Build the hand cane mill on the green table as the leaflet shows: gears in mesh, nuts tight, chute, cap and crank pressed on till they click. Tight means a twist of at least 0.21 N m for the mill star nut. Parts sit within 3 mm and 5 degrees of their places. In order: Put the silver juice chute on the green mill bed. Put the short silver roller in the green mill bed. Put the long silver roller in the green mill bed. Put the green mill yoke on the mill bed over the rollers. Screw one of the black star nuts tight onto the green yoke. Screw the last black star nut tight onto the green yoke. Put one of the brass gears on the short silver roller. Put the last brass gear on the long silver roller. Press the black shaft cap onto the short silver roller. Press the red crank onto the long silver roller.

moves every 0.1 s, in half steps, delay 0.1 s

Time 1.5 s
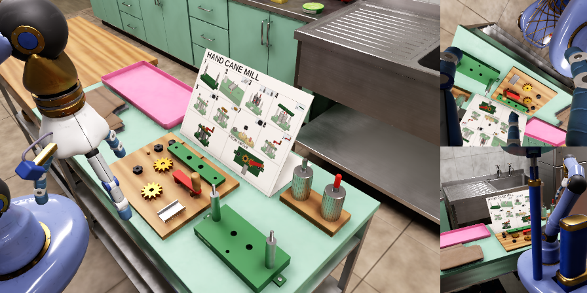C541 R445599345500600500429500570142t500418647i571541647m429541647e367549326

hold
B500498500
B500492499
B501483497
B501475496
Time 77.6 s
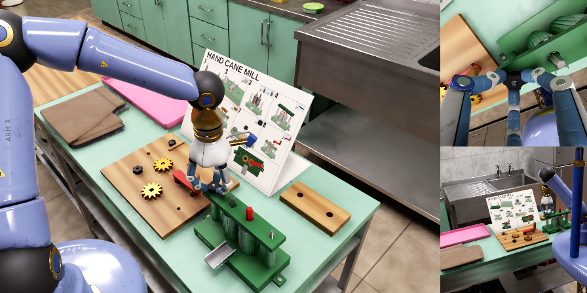C541 R488647389500600500468500405025t500480645i518510646m483511645e416550372

R500498500500406500500t500494500i506503500m494502500e519476470
R501498498500386500500t500493501i508503500m494504501
R500498500500384500500i508503500m494504501
R500498500500386500500i504502500m497502501
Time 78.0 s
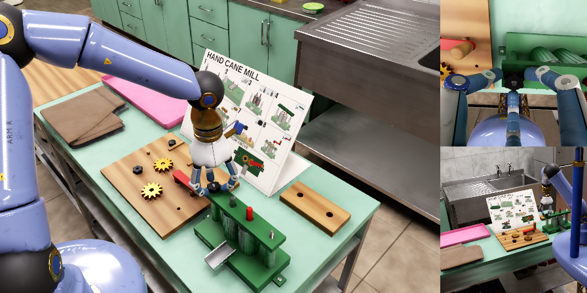C541 R488647388500600499536499407038t500473646i524513646m477513646e420546366

R500498500500386500500i501501500
R500498500500384500500t500499500i499500500
R500498500500384500500m500501500e522486474
R501498498500384500500
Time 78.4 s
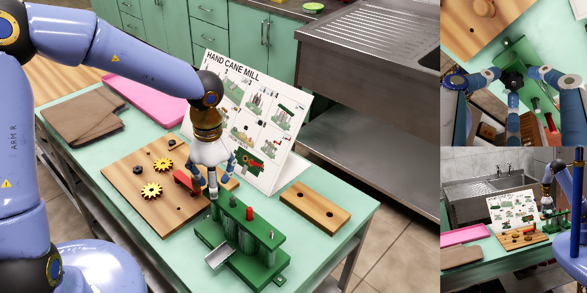C541 R488647388501600500597499477042t500471646i526515646m475514647e427540357

R500498500499384502500
R502498501499386502500
R500500500500384500500
R500500500500384500500
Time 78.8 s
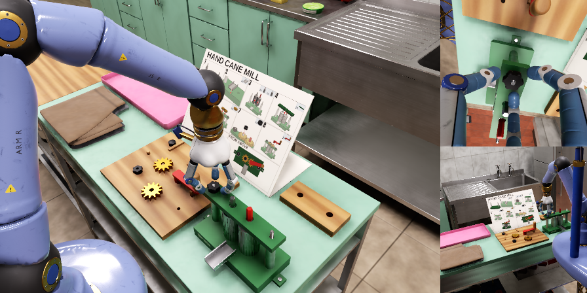C541 R488647388500600500586500550042t500471646i525515646m475515647e430539353

R498498499500384500500e513496487
R500500500500386500500
R500500500500384500500
R500500500499384502500
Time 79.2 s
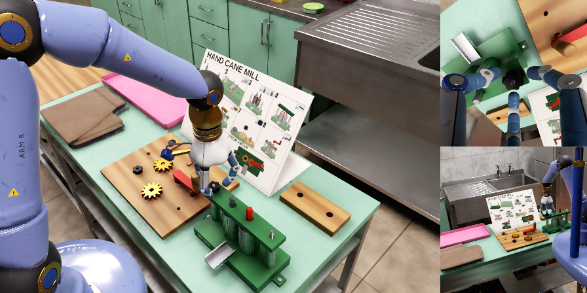C541 R488647389501600500518499598042t500471646i525515646m475515647e433537350

R500500500499384502500
R500500500500386500500
R501500498500386500500
R501500498500384500500
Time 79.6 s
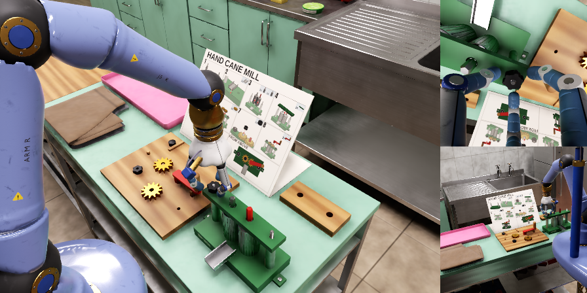C541 R488647389500600500436500577042t500471646i525515646m475515647e437537346

R500500500500384500500e507500492
R498500499500384500500
R498500499500392500500t500502500i498499500m502498500
R500500500500430500500t500505500i493496500m504497500
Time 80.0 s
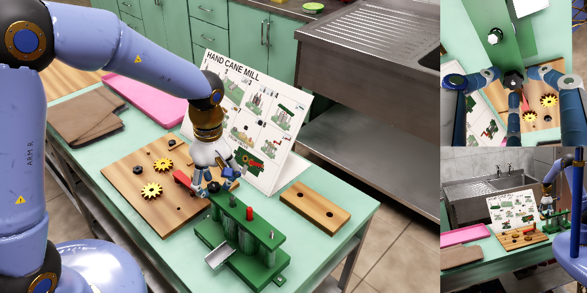C541 R488647389500600500400500492041t500472646i525515646m475515647e439537344

R502500501500470500500i492495500
R500500500t500505500i496498500m504498500
Rt500505500i497498500m504498500
Rt500501500i499499500m501499500
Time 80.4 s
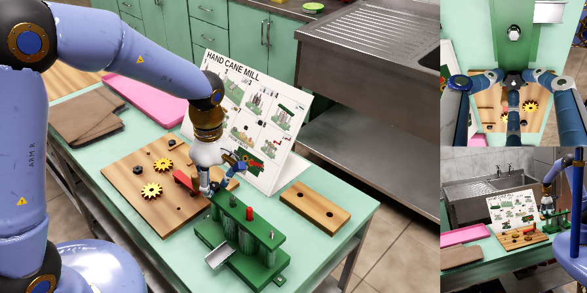C541 R488647389500600500402500479029t500478646i519511646m480512647e440537343

R500500500t500505498i491495497m508495497
R500500500500508500500t500502500i499499500m502499500
R500500500500548500500t500503499i496498498m504498498
R500500500500592500500t500506498i492496496m507496497
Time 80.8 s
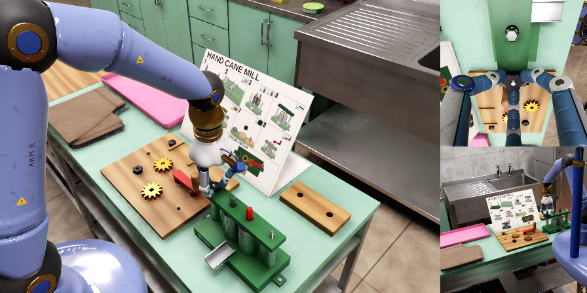C541 R488647389500600500401500486024t500480646i517509646m483510646e440537343

R500500500500612500500t500507497i489495495m508494496
R500500500500616500500t500508497i489495495m509494496e485502514
R500500500500616500500t500508497i489494495
R500500500500616500500i490494495
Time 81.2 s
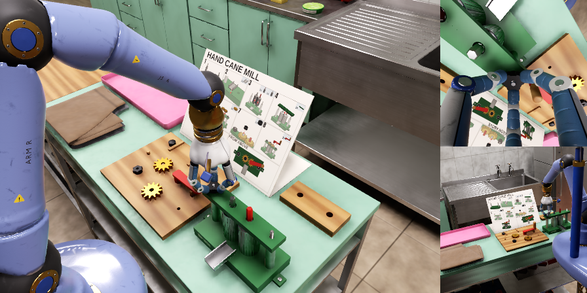C541 R488647389500600500430500571021t500481646i516509646m484509645e437537346

R500500500500616500500t500507497i491495496m508496496
R500498500500616500500t500506498i492496497m507496497
R500500500500618500500i493496497e483502518
R500500500500616500500t500505498m506497497
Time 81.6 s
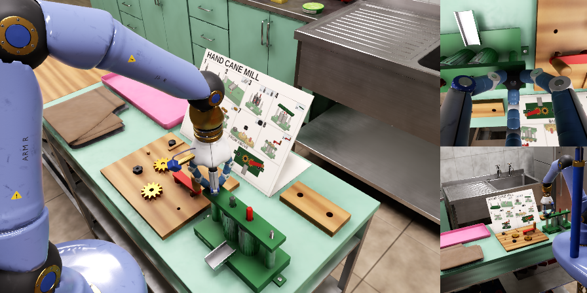C541 R488647388500600500499500600021t500481646i516509646m484509646e435537348

R500500500500616500500t500504498i494497497m505497498
R500500500500616500500m504498498
R500500500500616500500t500503499i495498498
R500500500500616500500e480508523
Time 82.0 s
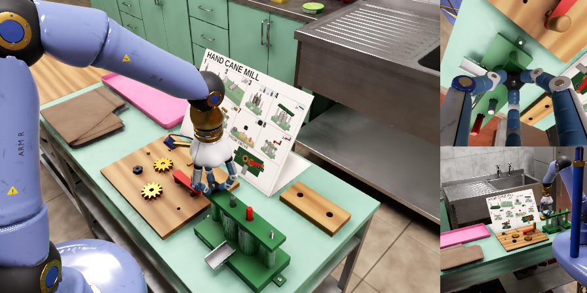C541 R488647388500600500582500557022t500481646i516509646m484510646e431539352

R500500500500618500500t500504499i494497498m505497498
R500500500500618500500t500505498i494497497
R500500500500616500500t500504498
R500500500500616500500t500503498i495497498m504497498e473514529
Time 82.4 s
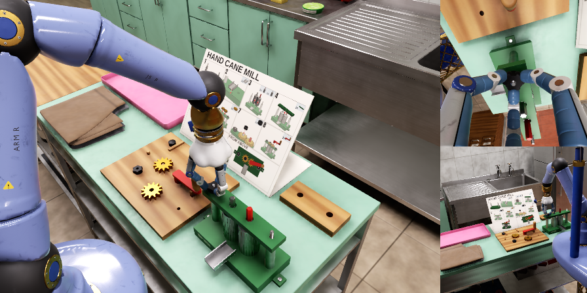C541 R488647388500600500599500484022t500481646i516509646m484510646e428540356

R500500500500618500500i496498498
R498500499498616499500i495497498
R498500499498616499500t500505498i493496497m507496497
R500500500500616500500t500506498i491495496m508495497e469526540
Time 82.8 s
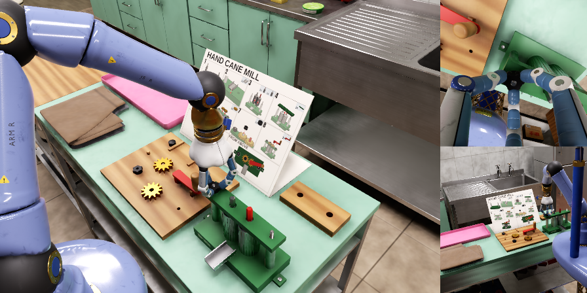C541 R488647388500600499541499409022t500481646i516509646m484510646e421545365

R500500500500616500500t500507497i490495495m508495496
R500500500500608500500t500505498i492497497m506496497
R500500500500570500500t500502499i497499499m502499499
R500500500500528500500t500499500i501500500m499500500
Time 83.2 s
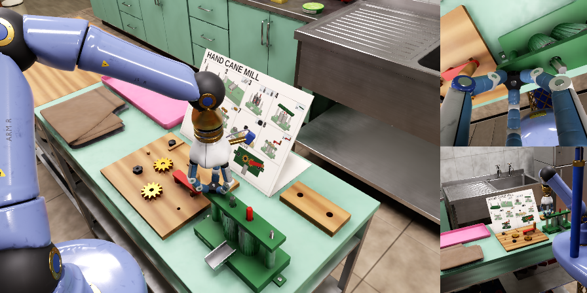C541 R488648388500600500470500405022t500481646i517509646m484510646e416550372

R500500500498504499500t500498500i501501500m499501500
R500500500498488499500t500498500i502501500m498501500
R500500500500448500500t500497500i502501500m498501500
R500498500500406500500t500494500i506503500m495503500
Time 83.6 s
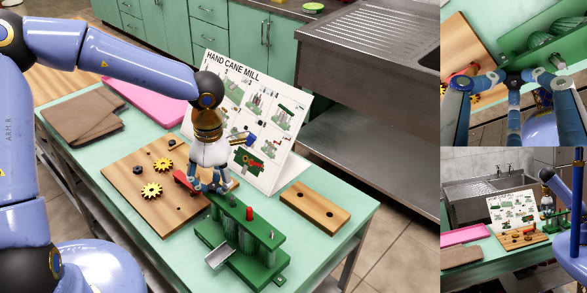C541 R488648389500600499483499401027t500478646i519511646m482511646e417549371

R501498498500388500500t500494501i508504500m494503501
R500498500502386501500t500495501i507504500m494503501
R500498500502384501500i503502500e525478464
R500498500500384500500t500498500i500501500m498501500
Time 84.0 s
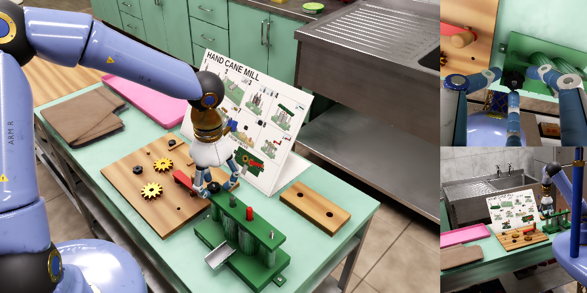C541 R488647388500600500563500423042t500472647i526515646m476514647e423543362

R500498500500384500500i499500500
R500498500500384500500
R501498498500384500500
R500498500500386500500
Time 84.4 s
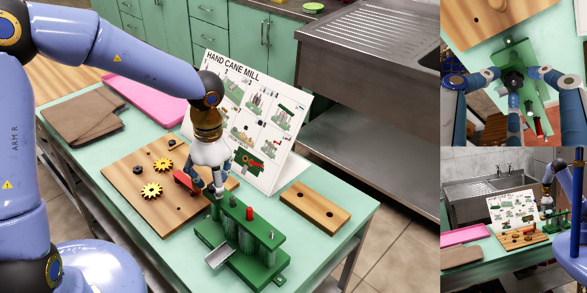C541 R488647388501600500599499488043t500471647i526515646m475515647e427540357

R500498500500384500500
R500500500500384500500e516494484
R500500500500384500500
R500500500499384502500
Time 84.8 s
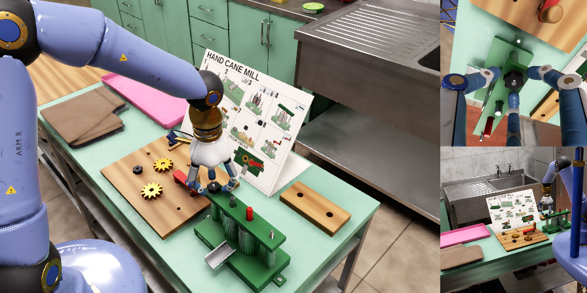C541 R488647388501600500566499575043t500471647i526515646m475515647e432538351

R501500498499384502500
R500500500500384500500
R500500500500384500500
R500500500500384500500
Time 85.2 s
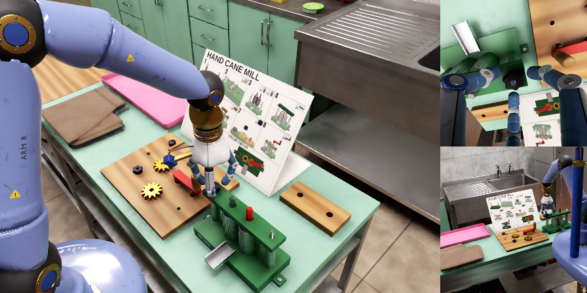C541 R488647388500600500495500600043t500471647i526515646m475515647e435537348

R502500501500386500500e507500492
R500500500500384500500
R498500499500384500500
R500500500500384500500
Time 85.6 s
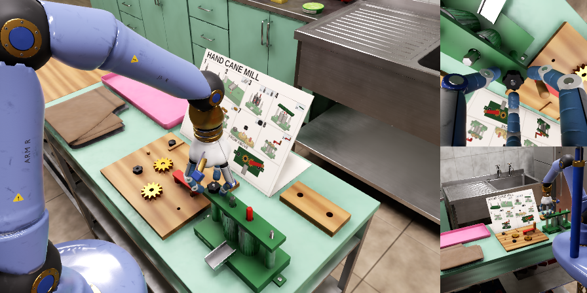C541 R488647389500600500421500561043t500471647i526515646m475515647e437537346

R500502500500386500500
R500502500500392500500t500503500i498499500m502498500
R500500500500430500500t500505500i496498500m504497500
R500498500500470500500i496498500m504497500
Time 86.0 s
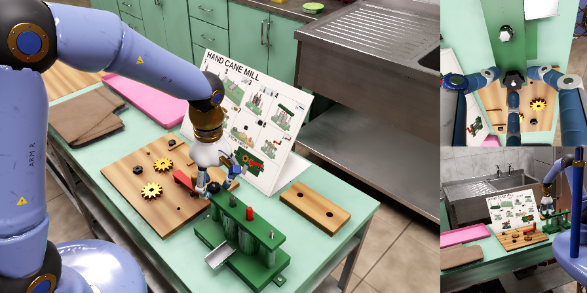C541 R488648389500600500401500486040t500472647i525514646m476514647e440537344

Rt500505500i496498500m505498500
Rt500505500i496497500m505498500
Rt500505500i496497500m505498500
Rt500505500i496497500m505497500
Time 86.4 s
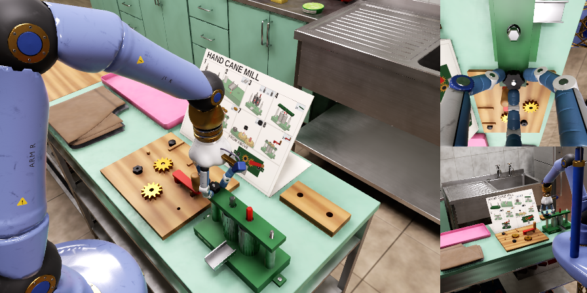C541 R488647389500600500402500479028t500479647i520512647m481511647e440537343

Rt500501500i496498500m504497500
R500500500500508500500t500501500i499500500m501499500
R500500500500546500500t500510495i488493494m512493493
R500500500500588500500t500520490i477487486m523486485
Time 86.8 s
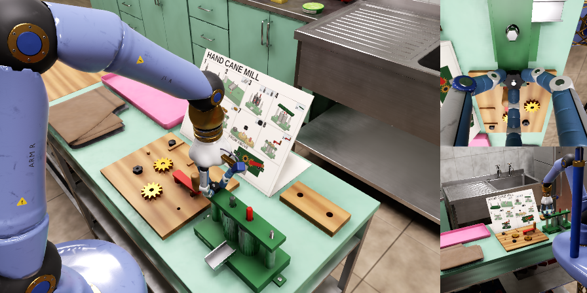C541 R488647389500600500401500486024t500480647i518510647m484510647e440537343

R501500498500608500500t500526485i470483478m530482477e487500514
R500500500500612500500
R498498499500610500500t500524486i472485480
R498498499500612500500
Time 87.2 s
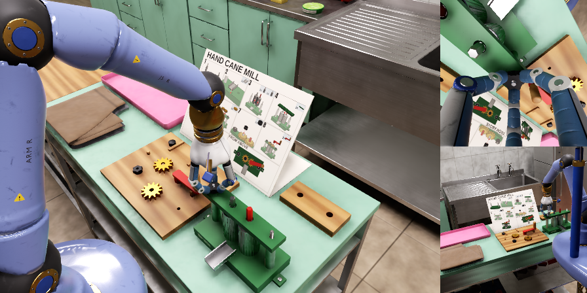C541 R488648389500600500420500560019t500483646i516508645m486509646e438537346

R498498499500614500500
R498498499500612500500
R498498499500612500500e484504516
R498498499500612500500
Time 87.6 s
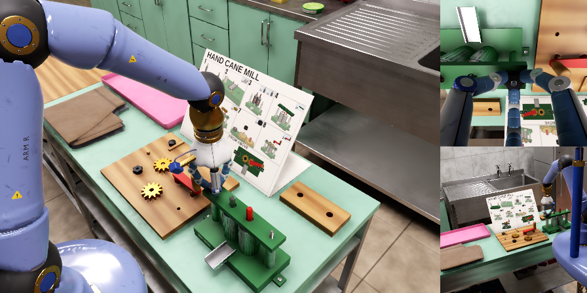C541 R488648388500600500502500600019t500483646i516509645m486509646e435538349

R497498501500612500500
R499498502500612500500
R499498502500614500500m528482479
R499498502500612500500e480506521
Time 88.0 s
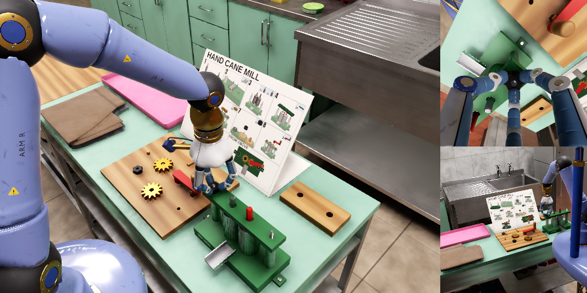C541 R488648388500600500568500573019t500483646i516508645m486509646e432538351

R499498502502612501500
R499498502501612498500
R499498502500612500500
R499498502500612500500e476512528
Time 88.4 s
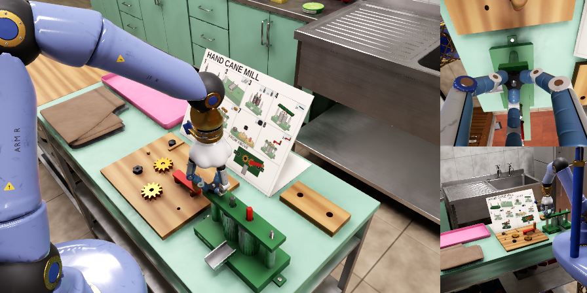C541 R488648388500600500599500487019t500483646i515509645m486509646e428540357

R499498502500612500500
R499500502500608500500
R500498500501582498500t500523487m528481478
R500498500501552498500
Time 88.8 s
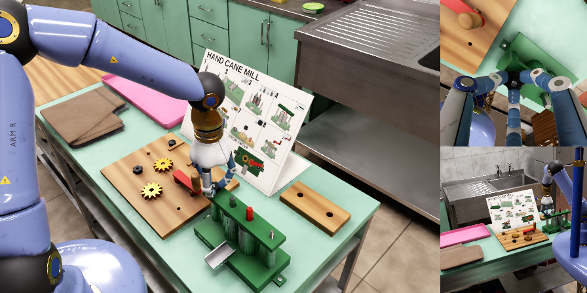C541 R488648388500600500568500426019t500483646i515509645m486509646e424543362

R499498502500538500500t500521489i475486483m525482481
R500498500500536500500t500518491i477488486m522484484
R500498500500536500500t500517491i479488487m521484485e488512517
R499498502500538500500t500516492i480489488m520485486
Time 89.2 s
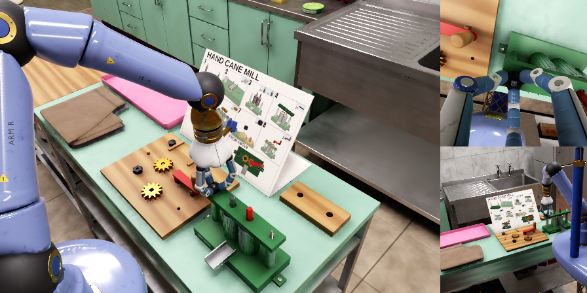C541 R488648388500600500540500408019t500483646i516509646m486509646e421545365

R499500502500538500500
R500500500500536500500t500518491i478489487m521484485
R500500500500536500500t500520489i476487484m524482482
R500498500500536500500t500519490i477488485m523483483
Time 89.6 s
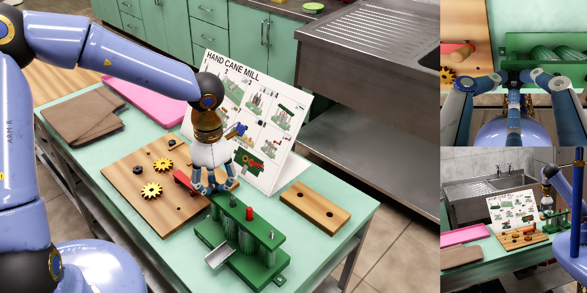C541 R488648388500600500516500401019t500483646i516509646m486509646e419546367

R500498500500538500500t500517491i478489487m521484485
R499500502500538500500t500520489i475488484m524482482
R500498500500538500500t500522487i473486481m526480479
R500498500500538500500t500523487i471486480m527479478
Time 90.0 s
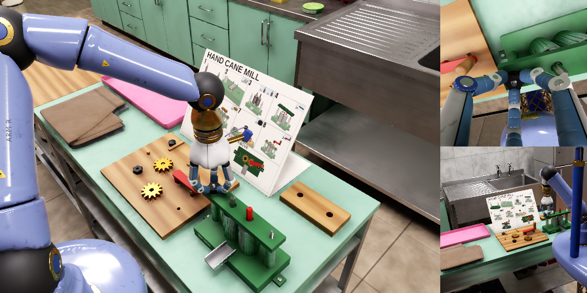C541 R488648388500600500485500401019t500483646i516508646m486510646e417549370

R500498500500538500500
R500498500500536500500
R502498501500526500500
R502498501498518499500i469488480m524478479
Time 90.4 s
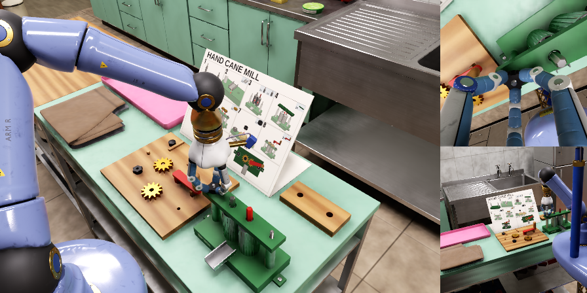C541 R487648389500600500463500407019t500483646i517507646m488510646e416551372

R503498499500514500500
R503498499500514500500
R503498499500514500500i469489479m524476478
R500500500500494500500
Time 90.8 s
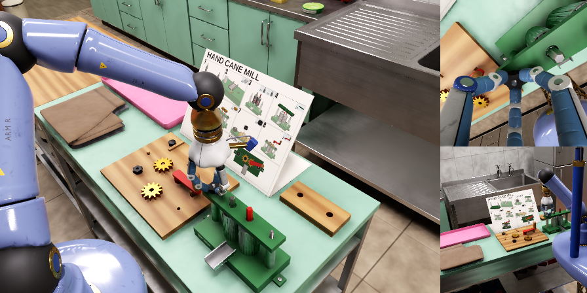C541 R487648389500600500453500412019t500483646i517507646m488510646e415552374

hold
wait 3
R500498500t500512494i483494491m514488491
Rt500501500i499500500m501500500
R500496500t500499500i501500500m499500500
